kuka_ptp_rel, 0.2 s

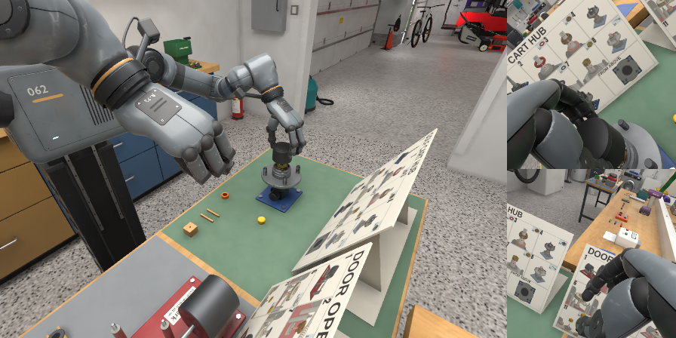R joints 107 62 -87 90 -82 54 -124, 601 -1 343, -3 34 -94, 100 9 0, 9, tips 17 28 124, 25 64 125, 6 44 75, -13 40 66. L joints 1 62 6 131 53 -81 31, 508 344 182, -1 -1 -100, -100 5 1, 49, tips 17 -13 123, 26 -78 125, 6 -79 125, -14 -43 56. Torso joints 685. Camera 843 -201 554, -52 64 -57, 78 63 0

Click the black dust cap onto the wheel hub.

R: GRIP(9.2)
L: PTP_REL {A1 -0.96, A2 -0.64, A3 -1.18, A4 -0.32, A5 -1.60, A6 1.46, A7 -0.20}
L: GRIP(34.5)
